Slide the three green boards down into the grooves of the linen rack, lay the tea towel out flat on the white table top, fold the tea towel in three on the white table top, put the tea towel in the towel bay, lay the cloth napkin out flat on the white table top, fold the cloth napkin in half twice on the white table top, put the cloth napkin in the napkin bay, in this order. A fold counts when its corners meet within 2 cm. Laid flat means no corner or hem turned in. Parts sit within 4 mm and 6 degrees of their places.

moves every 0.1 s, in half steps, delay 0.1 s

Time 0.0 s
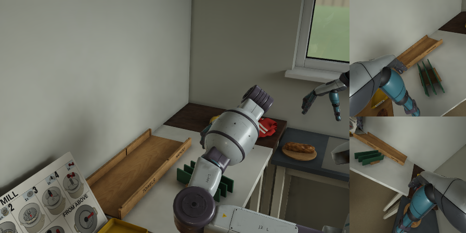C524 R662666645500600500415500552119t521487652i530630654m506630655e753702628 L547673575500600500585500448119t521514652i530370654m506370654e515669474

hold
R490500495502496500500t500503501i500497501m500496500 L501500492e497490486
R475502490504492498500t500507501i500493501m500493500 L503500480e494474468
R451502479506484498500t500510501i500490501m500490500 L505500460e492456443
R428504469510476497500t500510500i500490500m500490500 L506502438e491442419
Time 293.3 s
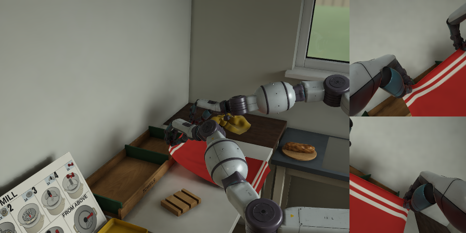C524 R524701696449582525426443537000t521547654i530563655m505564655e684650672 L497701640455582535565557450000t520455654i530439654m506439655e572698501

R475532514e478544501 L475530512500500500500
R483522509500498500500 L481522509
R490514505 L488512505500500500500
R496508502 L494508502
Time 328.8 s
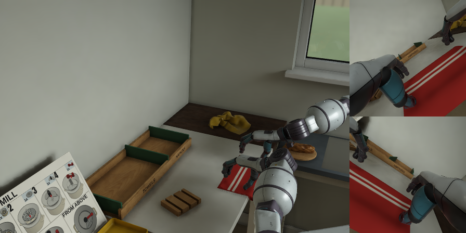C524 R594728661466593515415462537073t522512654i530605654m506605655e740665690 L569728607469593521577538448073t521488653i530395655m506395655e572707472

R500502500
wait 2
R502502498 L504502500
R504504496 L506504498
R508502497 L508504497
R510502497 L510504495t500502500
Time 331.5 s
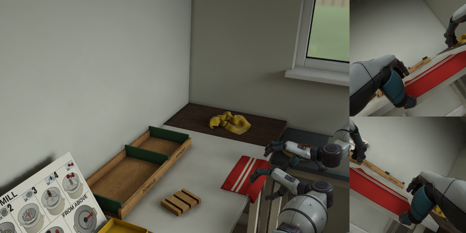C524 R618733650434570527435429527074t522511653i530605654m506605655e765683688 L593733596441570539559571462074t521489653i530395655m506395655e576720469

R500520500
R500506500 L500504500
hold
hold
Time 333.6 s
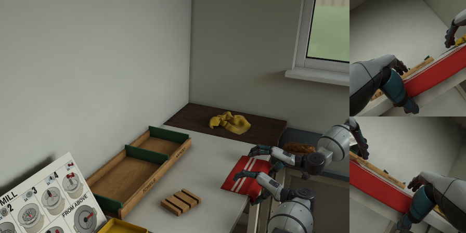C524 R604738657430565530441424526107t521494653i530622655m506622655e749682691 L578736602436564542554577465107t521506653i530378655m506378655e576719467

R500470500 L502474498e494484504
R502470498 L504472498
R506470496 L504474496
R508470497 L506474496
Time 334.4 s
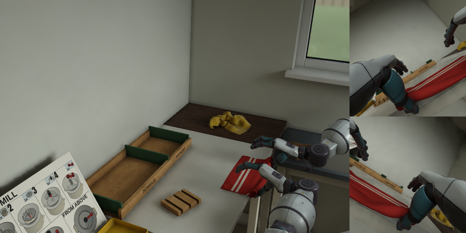C524 R606727656430564530441424525107t521494653i530622655m506622655e754678690 L580727602436564542554577465107t521506653i530378655m506378655e574714467

R504478498 L502480500
R502484498 L502486500
R500492500 L500492500
R500498500
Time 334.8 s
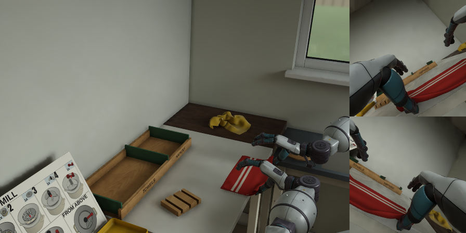C524 R606723655430565530441424526107t521494653i530622655m506622655e756677690 L581723601436564542554577465107t521506653i530378655m506378655e574713468

hold
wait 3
R502504500t500503500i500496500m500497500 L502504498t500497500i500503500m500503500
R506506498t500505500i500495500m500495500 L504508496t500495500i500504500m500505500
R506508498i500495500 L506508496i500504500e498498500
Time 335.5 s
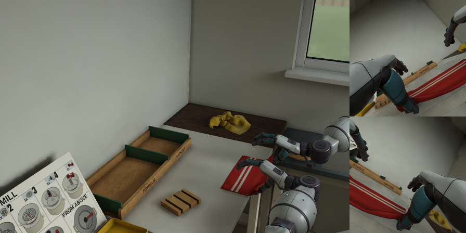C524 R606723655429564530441424526105t521495653i530621655m506621655e756677690 L581723601436564542554577465105t521505653i530379655m506379655e574713468

R504506498t500504500i500495500m500495500 L504506498t500496500i500504500m500505500
R504506498t500505500i500495500m500495500 L504504498t500496500i500504500m500505500
R504504498i500495500m500495500 L504506498t500496500i500504500m500505500
R504506498t500504500i500495500m500495500 L504504496t500496500i500504500m500505500
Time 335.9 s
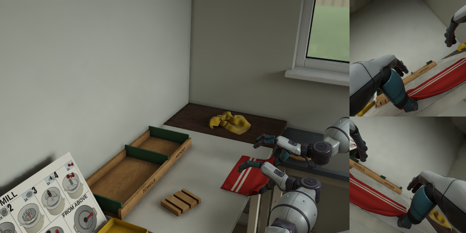C524 R608724655430564530441424526090t522502653i530613655m506613655e757678690 L582725601436564542554577465092t522498653i530386655m506387655e574714468

R504504498t500504500i500495500m500495500 L504504498t500496500i500504500m500505500
R504506498t500504500i500495500m500495500 L504504498t500496500i500504500m500505500
Rt500504500i500495500m500495500 L504506498t500496500i500504500m500505500
R504506500t500504500i500495500m500495500 L502506496t500496500i500504500m500505500
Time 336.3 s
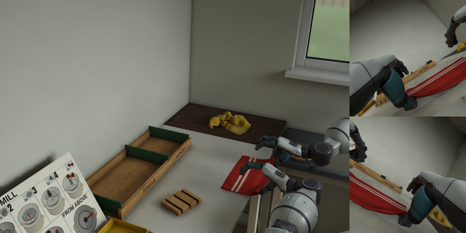C524 R608725655429564530441424526081t522506653i530607655m506608655e757679690 L582725600436564542554577465083t522494653i530390655m506392655e574714468

R504504498t500504500i500495500m500495500 L502506496t500496500i500504500m500505500
R504506498t500504500i500495500m500495500 L502504496t500496500i500504500m500505500
R504506498t500504500i500495500m500495500 L504504498t500496500i500504500m500505500
R504506498t500504500i500495500m500495500 L504504498t500496500i500504500m500505500
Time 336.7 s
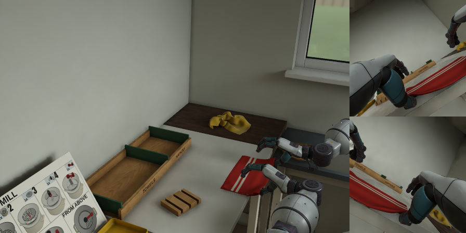C524 R609726654429564530441424526070t522511653i530601655m506602655e758679690 L583726600436564542554577465072t522490653i530395655m506398655e574715467

R504504498t500504500i500495500m500495500 L504506498t500496500i500504500m500505500
R504504498t500504500i500495500m500495500 L504506498t500496500i500505500m500505500
R504506496t500504500i500495500m500495500 L502506498t500496500i500505500m500505500
R504506496t500505500i500495500m500495500 L502506498t500496500i500505500m500505500
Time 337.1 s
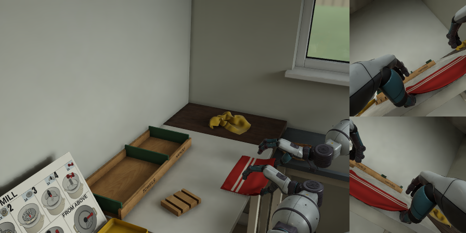C524 R610727654430564530441424526057t522516653i530594655m506594655e758680689 L584728599436564542554577465060t522484653i530401655m506406655e575716467

R504506498t500505500i500495500m500495500 L502506498t500496500i500505500m500505500
R504506498t500505500i500495500m500495500 L504506498t500496500i500506500m500505500
R504504498t500505500i500495500m500495500 L504504498t500495500i500506500m500505500
R502504498t500505500i500495500m500495500 L504504496t500495500i500506500m500506500
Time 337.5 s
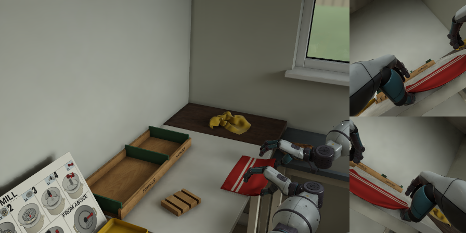C524 R611728654430564530441424526047t522521653i530588655m506589655e759680689 L584729599436564542554577465050t522480653i530407655m506411655e575717467

R502504498t500505500i500495500m500495500 L502504496t500495500i500506500m500506500
R502506498t500505500i500495500m500495500 L502504498t500495500i500506500m500506500
R504506498t499505500i500495500m500495500 L502504498t500495500i500506500m500506500e500496502
R504504500t499505500i500495500m500494500 L504504498t500495500i500506500m500506500
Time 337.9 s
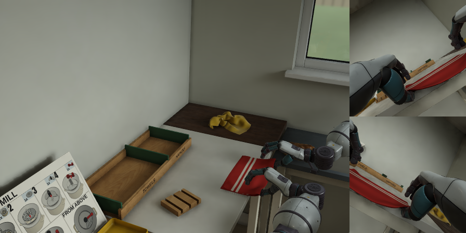C524 R611729653430564530441424526034t522527653i530581655m506582655e759680689 L585729598436564542554577465037t522474653i530415655m506419655e575717467

R504504500t500506500i500495500m500494500 L504504496t500495500i500506500m500506500
R504504498t500506500i500495500m500494500 L504506496t500494500i500506500m500506500
R504506496t500506500i500494500m500494500 L504506498t499494500i500507500m500506500
R504506498t500506500i500494500m500494500 L504506498t499494500i500507500m500506500
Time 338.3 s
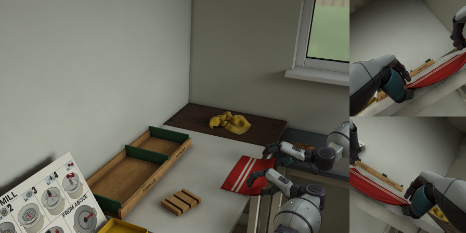C524 R612730653429564530441424525019t521535654i530574655m506574655e759681689 L586731598436564542554577465021t522467654i530424655m506427655e575718467

R504506498t500506500i500494500m500494500 L504506498t500494500i500507500m500506500
R504504498t500506500i500494500m500494500 L502506498t500494500i500507500m500506500
R502504498t500506500i500494500m500494500 L502504498t500494499i500507499m500506499
Rt500506499i500493499m500494499 Lt500494499i500508499m500506499
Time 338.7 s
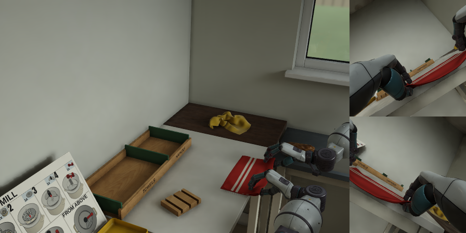C524 R613731653429564530441424526006t522541654i530568655m506567655e760681689 L587732597436564542554577465008t522461654i530431655m506434655e575718467

Rt500506500m500495500 Lt500494500i500506499
Rt500503499m500498499
Rt500509498i500494498m500496498 Lt500497499m500501499
Rt501515495i500490496m500493496 Lt501491497i500507497m500504498
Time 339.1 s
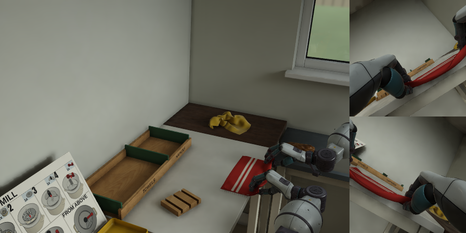C524 R613732653430564530441424526001t522543654i530564655m506564656e760681689 L587732597436564542554577465000t521458654i530437655m506438655e575719466

Rt501519494i499487495m501492496 Lt501486495i499511496m500506497
Lt502482495i499512496m500507497
hold
hold
hold
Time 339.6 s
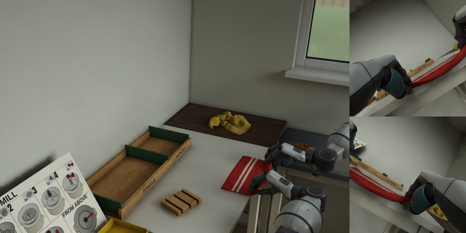C524 R613732653430564530441424526000t522543654i529563655m506564656e760681689 L587732597436564542554577465000t521458654i530439654m505439655e575719466

hold
R498490502 L498490502
R496476504 L496476502e494482504
R490458505500500498500 L490454505498500498500
R485444507498500496500 L483438509498500496500
R479436511498500496500 L477430510496500496500e488454505
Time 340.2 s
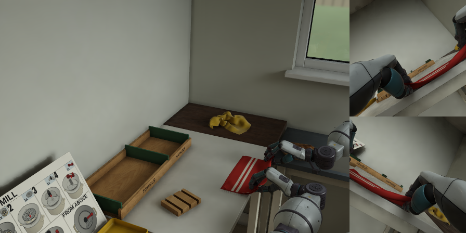C524 R612728653430565530440424526000t522543654i529563655m506564656e760680689 L586727598436564542554576465000t521458654i530439654m505439655e574716467

R477434514498500496500 L475430510496500496500
R473434516498500494500 L471428512496500496500e490448503
R469434516498500494500e488476501 L469430514496500494500
R465436516498500496500 L463430514498500494500
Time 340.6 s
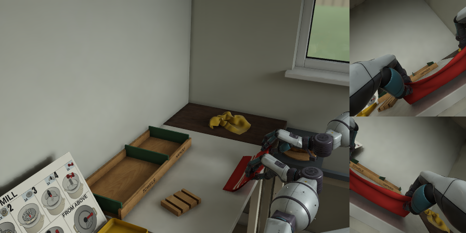C524 R608715656432568529438426527000t522543654i529563655m506564656e760674689 L581714600438568540556574463000t521458654i530439654m505439655e572707468

R465442516496500496500 L461436513496500494500
R463438518498500496500 L457438515496500496500e492456499
R463438516498500494500 L457438515496502496500
R463438514498504494500 L455440515498504496500
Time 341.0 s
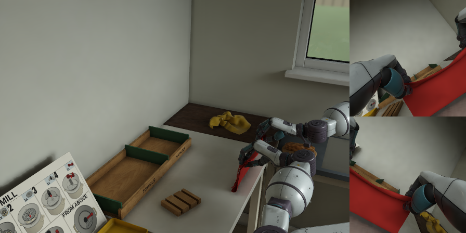C524 R599701659435571527435429528000t522543654i529563655m506564656e754667689 L572699603441571538560570461000t521458654i530439654m505439655e570695469

R459436511498506496500 L453440513498506496500e499462484
R457440507498508496500 L447444510498508496500
R457442507498508496500 L445442510498508496500
R458444505498508496500 L445448510498508496500
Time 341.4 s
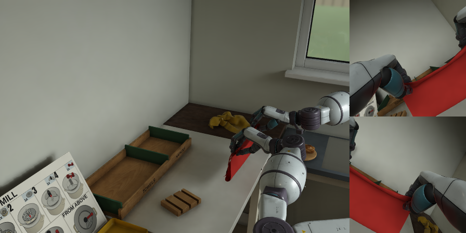C524 R591689661439574529433432531000t522543654i529563655m506564656e745657688 L562687606445574539560567457000t521458654i530439654m505439655e570688466

R456444505498508496500 L445448510498506498500e499468486
R460448501498506496500 L447456508498506498500
R464456500498506496500 L454462505500506498500
R474466500 L466474504500506498500
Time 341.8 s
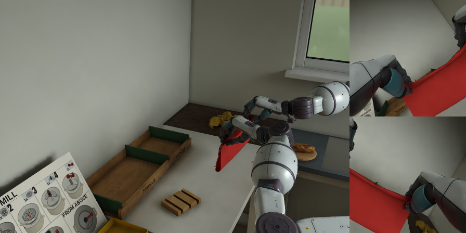C524 R584679662442576530433435535000t522543654i529563655m506564656e738650687 L553678608448576539560565453000t521458654i530439654m505439655e570683465

R480478499500504498500 L476482502
L486492503
hold
R502500502
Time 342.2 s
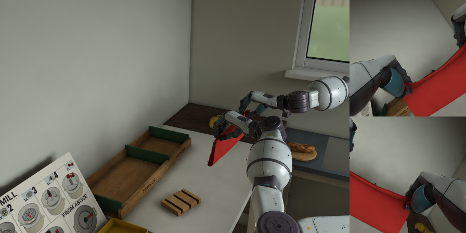C524 R579674662444577531433436537000t522543654i529563655m506564656e733646685 L548674608450576541559564452000t521458654i530439654m505439655e570682464

hold
hold
hold
hold
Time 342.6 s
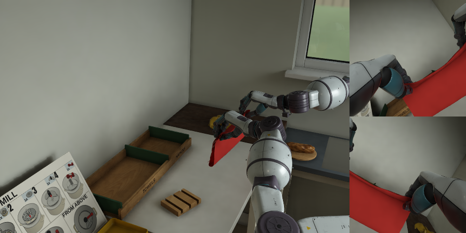C524 R580674662444577531433436537000t522543654i529563655m506564656e733646685 L548674609450576541559565452000t521458654i530439654m505439655e570682464

hold
hold
Le500490498
Le501470492
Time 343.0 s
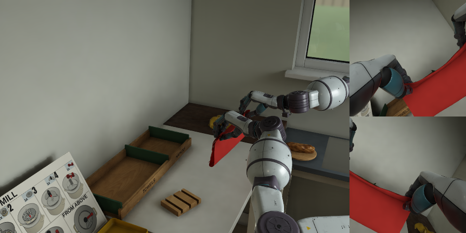C524 R580674662444577531433436537000t522543654i529563655m506564656e733646685 L547674609450576541559565452000t521458654i530439654m505439655e570682464

Le503448486
Le505438484
R500498500 Le507434488
Le509436485
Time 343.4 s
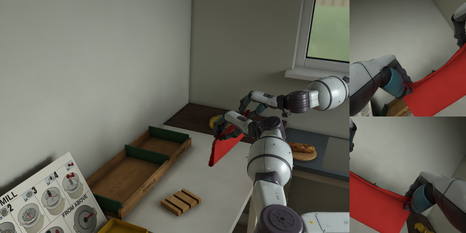C524 R580674662444577531433436537000t522543654i529563655m506564656e733646685 L547674609450576541559565452000t521458654i530439654m505439655e571674461

Re500496500 Le511430487
Le515428489
Le513440493
Le514438495
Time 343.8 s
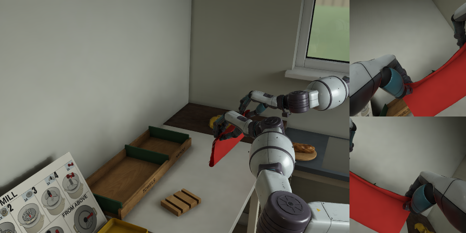C524 R580674662444577531433436537000t522543654i529563655m506564656e733646685 L547675609450576541559565452000t521458654i530439654m505439655e573661459

Le516438497
Le518436497
Le520436499
Le522436501
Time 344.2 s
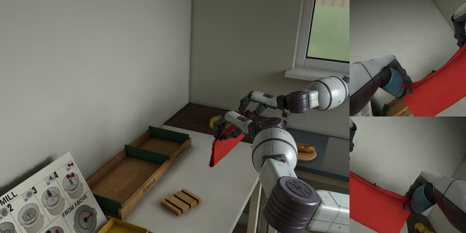C524 R579674662444577531433436537000t522543654i529563655m506564656e733646685 L547675609450576541559565452000t521458654i530439654m505439655e576649458

Le524438504
Le520448503
hold
hold
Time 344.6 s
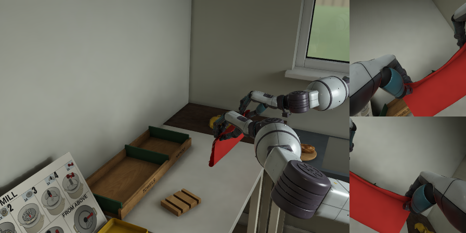C524 R580674662444577531433436537000t522543654i529563655m506564656e733646685 L547675609450576541559565452000t521458654i530439654m505439655e580637459

hold
hold
hold
hold
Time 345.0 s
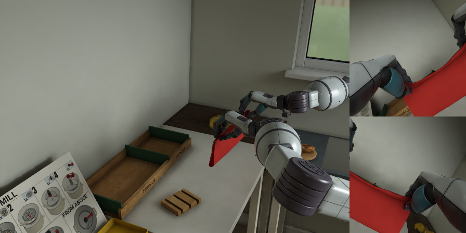C524 R580674662444577531433436537000t522543654i529563655m506564656e733646685 L548674609450576541559565452000t521458654i530439654m505439655e581636459

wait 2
B504501502
B513503506
B526505513
B539508519
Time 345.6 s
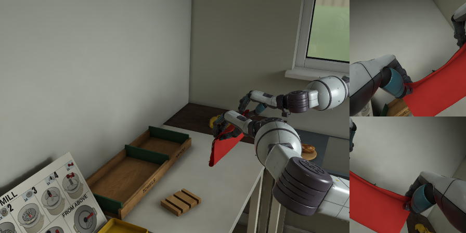C524 R578673661443576531433436537000t522543654i529563655m506564656e730646685 L546674608449576541559565452000t521458654i530439654m505439655e579636458

B551511525
B559513528
B564514531
B566514532
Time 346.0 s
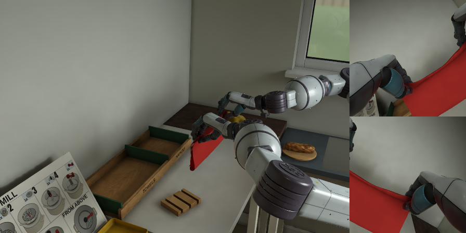C524 R544674655442577527430436532000t522543654i529563655m506564656e690646691 L517674599447576537563565457000t521458654i530439654m505439655e559636452

B565514532
B561514529
B554512526
B544510522
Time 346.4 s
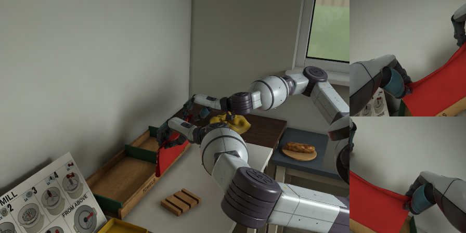C524 R511675646440577522428436526000t522543654i529563655m506564656e659646693 L488675588444576532566565462000t521458654i530439654m505439655e544636445

B532507516
B519504509
hold
hold
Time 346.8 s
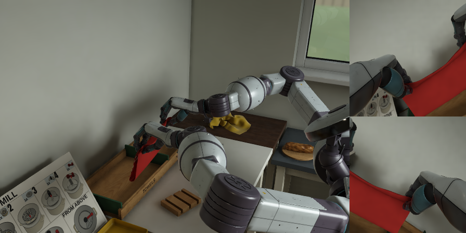C524 R490675639439577519426436523000t522543654i529563655m506564656e636646693 L469675580443576530568564465000t521458654i530439654m505439655e534636440

hold
hold
hold
hold
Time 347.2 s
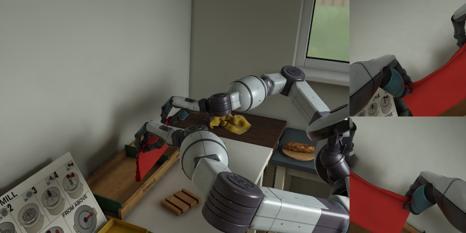C524 R491674639439577519427436523000t522543654i529563655m506564656e636646693 L471674580442576530568565465000t521458654i530439654m505439655e534636440

hold
hold
hold
hold
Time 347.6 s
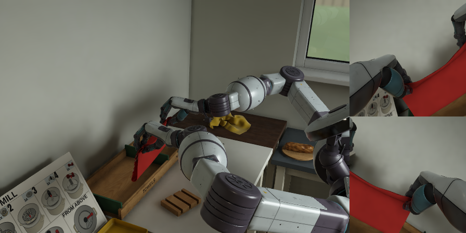C524 R491674639439577519427436523000t522543654i529563655m506564656e636646693 L470674580442576530568565465000t521458654i530439654m505439655e534636440

hold
hold
hold
hold
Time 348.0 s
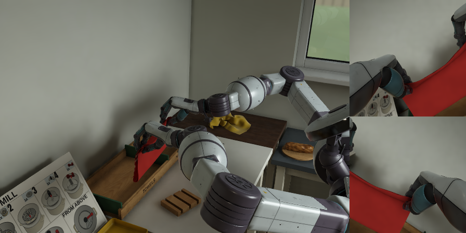C524 R491674639439577519427436523000t522543654i529563655m506564656e636646693 L470674580443576530568565465000t521458654i530439654m505439655e534636440

hold
hold
hold
hold
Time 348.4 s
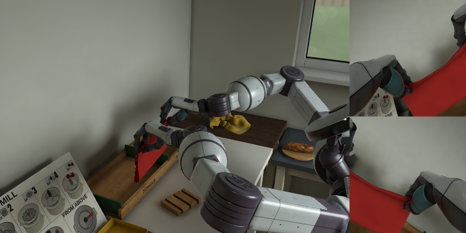C524 R491674639439577519427436523000t522543654i529563655m506564656e636646693 L470674580442576530568565465000t521458654i530439654m505439655e534636440

hold
hold
R498500500 L498500500
R486500499 L486500499e492520495
